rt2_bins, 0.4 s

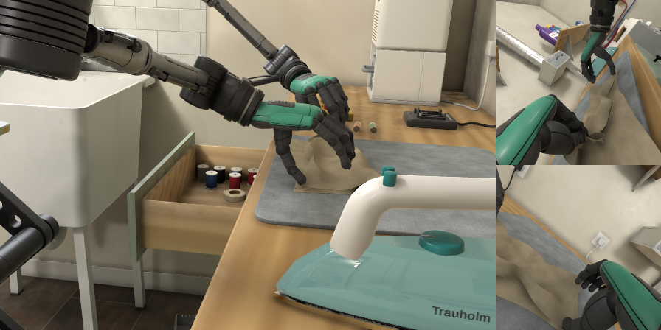R 610 94 213, 46 3 -89, 88 5 46, 57, tips 15 10 124, 21 83 126, 4 83 125, -12 84 122, -27 86 109. L 617 306 220, 49 -38 -79, -25 81 -54, 0, tips 12 -43 124, 22 -49 125, 2 -48 126, -13 -47 121, -28 -49 110. Camera 607 -720 471, -13 94 -31, 99 15 3

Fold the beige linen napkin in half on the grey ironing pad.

0 128 128 129 128 128 128 90 128 128 128 128 128 128 128 128 128 128 128 128 128 128 128 130 136 144 128 128 129 254 128 128 128 128 128 128 128 128 128 128 128 128 128 128 128
